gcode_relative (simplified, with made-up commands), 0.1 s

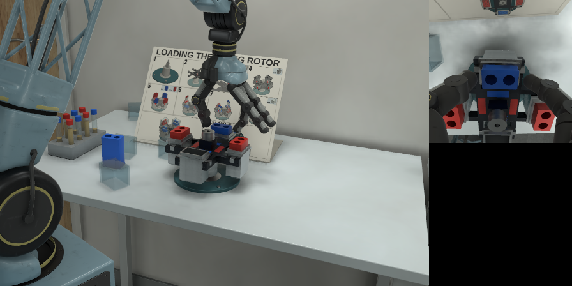R 676 89 128, 1 -1 -100, 30 -96 1, 64, tips 0 -44 175, 30 123 159, 0 43 178, -30 125 157. Base. Camera -213 -663 514, 70 61 -36, 67 -74 3

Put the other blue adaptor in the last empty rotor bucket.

G91 G1 X-1.0 Y1.6 Z10.9 A0.0 B0.0 C0.0 S65.2
